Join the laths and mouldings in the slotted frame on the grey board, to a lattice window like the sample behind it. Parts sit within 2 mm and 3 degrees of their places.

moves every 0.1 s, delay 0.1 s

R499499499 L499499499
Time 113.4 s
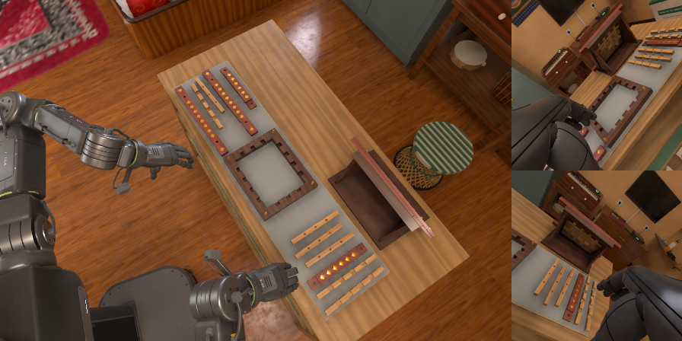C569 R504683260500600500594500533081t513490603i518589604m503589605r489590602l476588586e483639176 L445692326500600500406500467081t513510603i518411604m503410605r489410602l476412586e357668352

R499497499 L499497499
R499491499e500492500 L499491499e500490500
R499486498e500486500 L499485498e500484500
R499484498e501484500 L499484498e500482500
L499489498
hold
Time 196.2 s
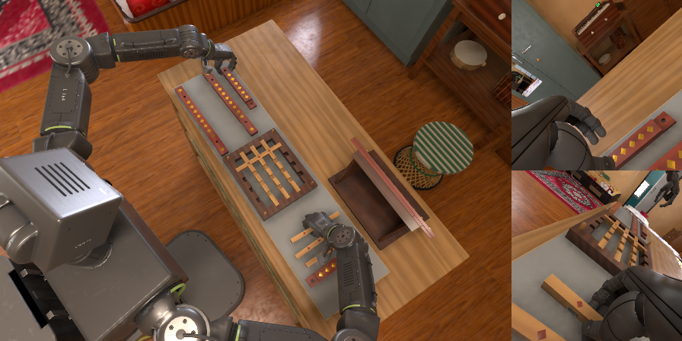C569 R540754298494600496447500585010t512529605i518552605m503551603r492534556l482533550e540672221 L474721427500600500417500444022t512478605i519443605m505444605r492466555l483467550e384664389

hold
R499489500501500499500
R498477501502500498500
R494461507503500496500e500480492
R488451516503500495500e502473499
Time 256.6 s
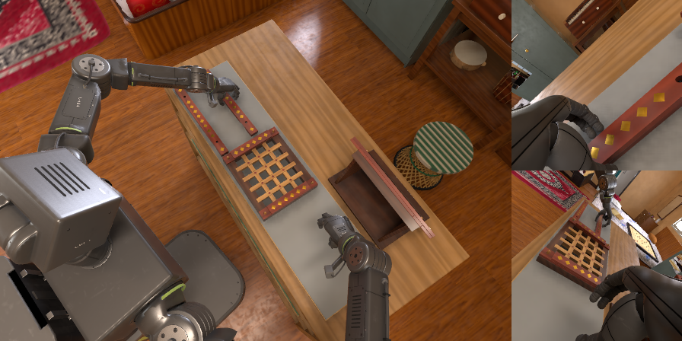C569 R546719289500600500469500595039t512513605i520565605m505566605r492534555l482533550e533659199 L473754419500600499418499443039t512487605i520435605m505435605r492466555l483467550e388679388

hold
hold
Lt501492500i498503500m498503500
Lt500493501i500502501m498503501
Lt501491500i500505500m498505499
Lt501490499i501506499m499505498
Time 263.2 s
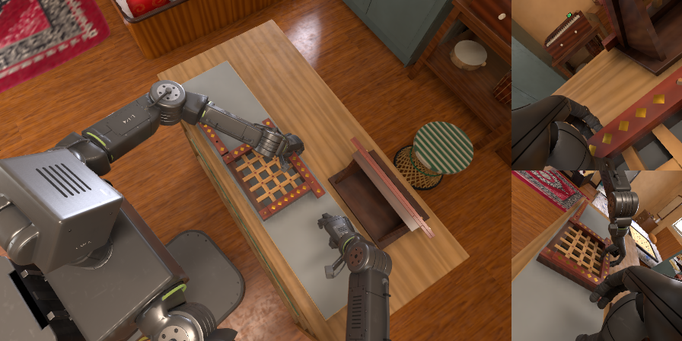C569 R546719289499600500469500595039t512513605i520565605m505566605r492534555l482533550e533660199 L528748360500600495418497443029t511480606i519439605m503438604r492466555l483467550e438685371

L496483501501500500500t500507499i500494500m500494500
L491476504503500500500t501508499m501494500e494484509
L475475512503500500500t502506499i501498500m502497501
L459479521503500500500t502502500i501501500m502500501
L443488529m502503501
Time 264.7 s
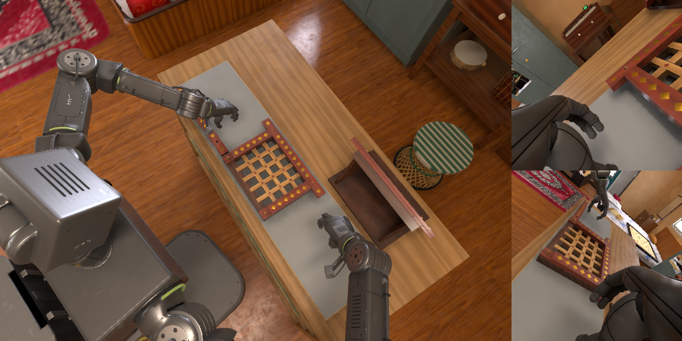C569 R546719289499600500469500595039t512513605i520565605m505566605r492534555l482533550e533659199 L471739389501600500418500443040t513487605i520434605m505435606r492466555l483467550e379673387

L441516528
L459522519
L476524510
L490517504
L497509500
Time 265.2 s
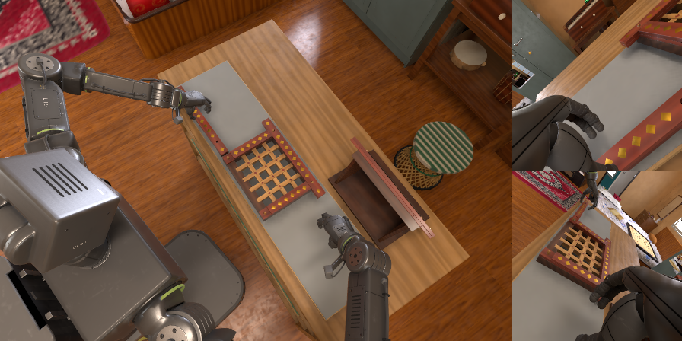C569 R546719289500600500469500595039t512513605i520565605m505566605r492534555l482533550e533659199 L449746400500600499417500444040t513487605i520435605m505435606r492466555l483467550e361671382

hold
hold
hold
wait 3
L501500499
hold
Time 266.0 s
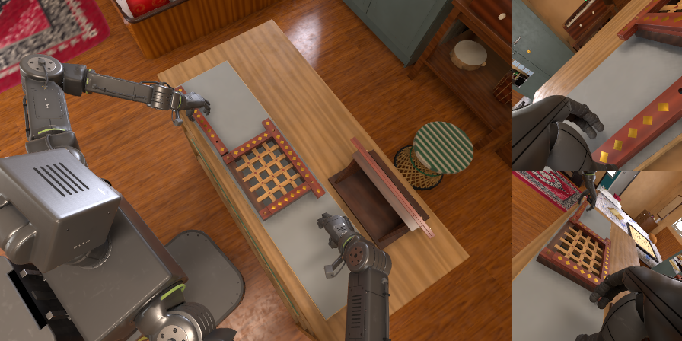C569 R546719289500600500469500595039t512513605i520565605m505566605r492534555l482533550e533659199 L448748400500600499417499444040t513487605i520435605m505435606r492466555l483467550e361671382

hold
hold
L499503499
L498507499501500499500
L498511499
L499512499
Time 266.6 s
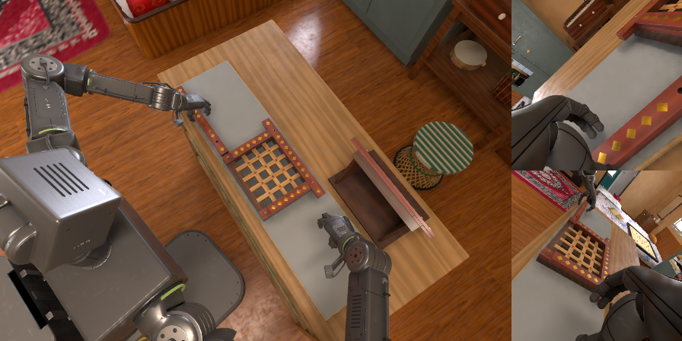C569 R546719289500600500469500595039t512513605i520565605m505566605r492534555l482533550e533659199 L449749400500600500417500444040t513487605i520435605m505435606r492466555l483467550e362672382

L499511498
L499508498
L499505499
hold
hold
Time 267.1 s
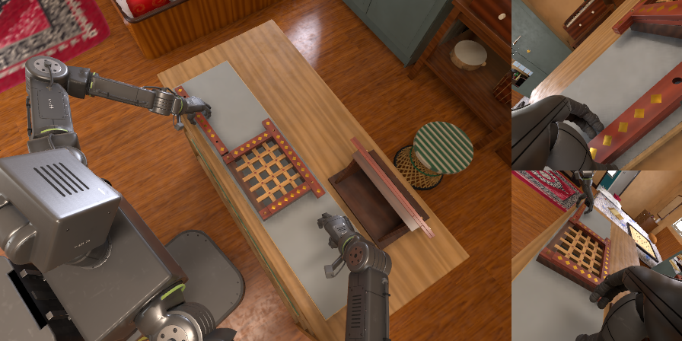C569 R546719289500600500469500595039t512513605i520565605m505566605r492534555l482533550e533659199 L448754400501600500417501444040t513487605i520435605m505435606r492466555l483467550e363674382

hold
Lt501492500i498503500m498504500
Lt500493501i499502501m498503501
Lt500491500i500505500m498505499
Lt501490499i500506499m499505498
Lt500490498m500505498
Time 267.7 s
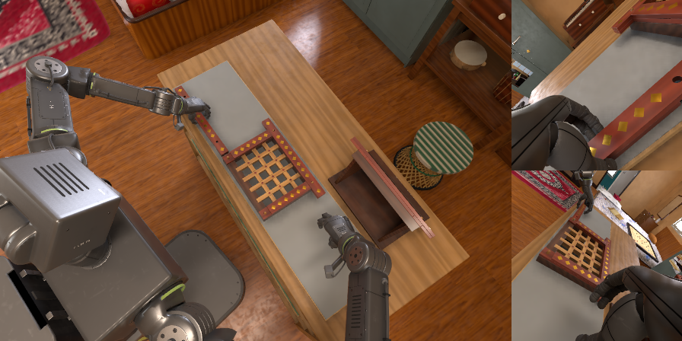C569 R546719289500600500469500595039t512513605i520565605m505566605r492534555l482533550e533659199 L449754400501600500417501444031t513481605i519437606m503438606r492466555l483467550e363674382

Lt500490498i499505499m500505498
Lt499489498i500505499
Lt499489498
hold
hold
hold
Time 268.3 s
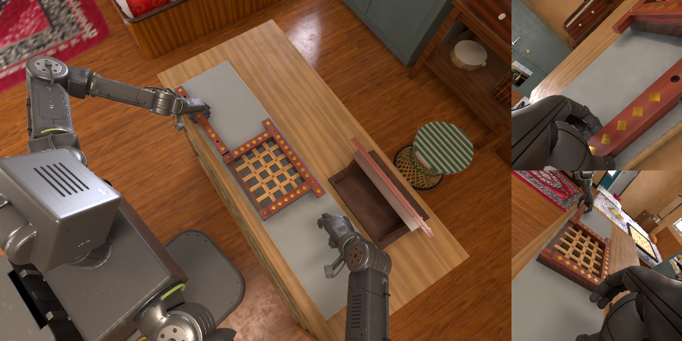C569 R546719289500600500469500595039t512513605i520565605m505566605r492534555l482533550e533659199 L449754400501600500417501444026t512478605i519440605m503440605r492466555l483467550e363674382

L499487499
L500474497
L506457490
L513449478499500501500
L524458461
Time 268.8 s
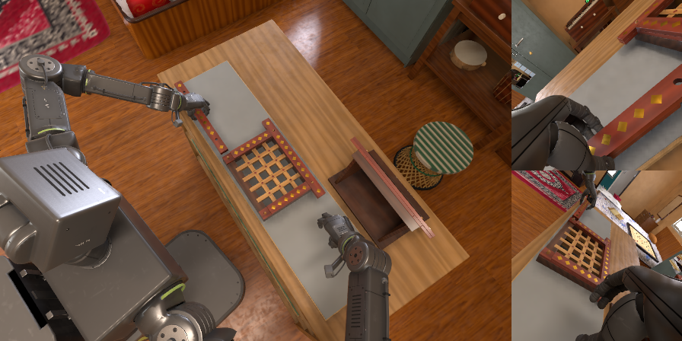C569 R546719289500600500469500595039t512513605i520565605m505566605r492534555l482533550e533659199 L450745398501600500417501444026t512478605i519440605m503439605r492466555l483467550e361671381

L534474446e530500513
L542489437500501500500
L546495433
L547497430
L546497427e577521508
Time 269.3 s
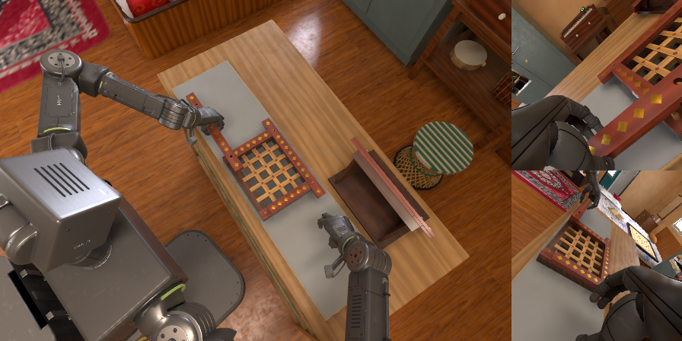C569 R546719289500600500469500595039t512513605i520565605m505566605r492534555l482533550e533659199 L465736375500600500417500444026t512478605i520440605m503439605r492466555l483467550e373672386

L546498425499501500500e585516502
L546498425e593503496
L543500428e597491487
L538504434500501499500e591484480
L527511450e571483479
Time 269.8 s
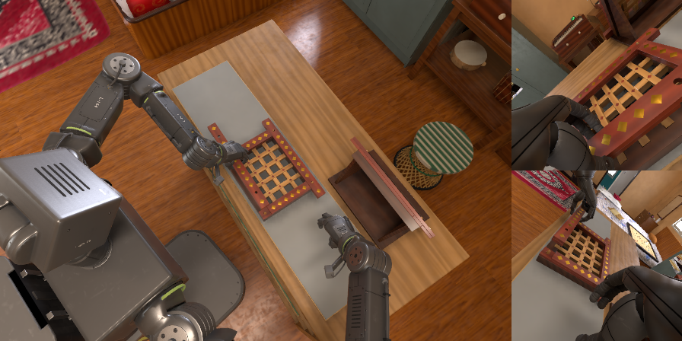C569 R546719289500600500469500595039t512513605i520565605m505566605r492534555l482533550e533659199 L485736345500600499417499445026t512478605i520440605m503439605r492466555l483467550e409677387

L516516468e548488482
L506513485500501500500
hold
hold
hold
